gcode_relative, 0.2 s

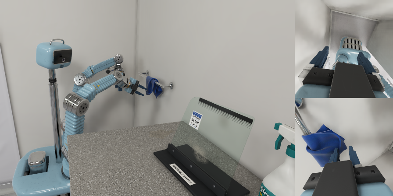R 519 -83 1004, 87 13 -47, -46 -6 -88, 33. L 425 203 960, 0 0 -100, 0 -100 0, 94. Camera 31 -1350 1382, 36 88 -30, 93 -37 4

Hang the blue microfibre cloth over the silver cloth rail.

T1 G91 G1 X-20.0 Y0.5 Z-6.7 A-0.4 B0.9 C0.0 S32.7
